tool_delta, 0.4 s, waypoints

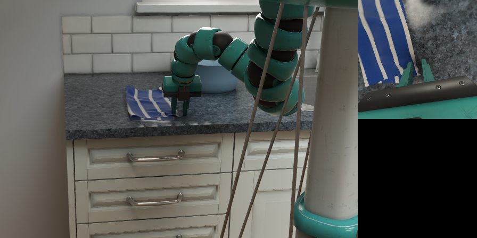R 16 575 1732, -6 93 37, 99 0 15, 23. Camera 591, 1 33 94, 100 -3 0

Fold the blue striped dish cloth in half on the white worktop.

R499499503500500499477
